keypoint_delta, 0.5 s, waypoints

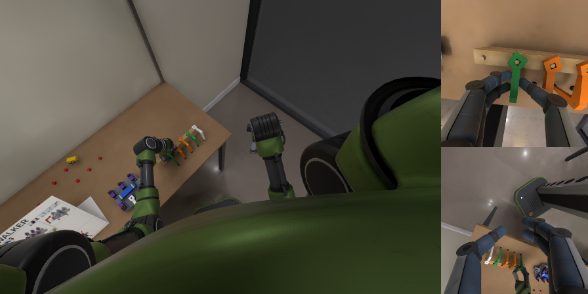R 144 687 290, 2 99 -13, -15 -12 -98, 25, tips 0 -22 146, 12 21 147, -12 21 147. L -276 923 327, -3 100 -4, 67 5 74, 9, tips 0 15 146, 12 -12 147, -12 -12 147. Base. Camera 1006, 0 93 38, 100 0 0

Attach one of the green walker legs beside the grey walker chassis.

R500500500501501505499500496t500500499i500500500m500500500 L500490500493499492506500506t500491496i500507496m500506497 B500500500
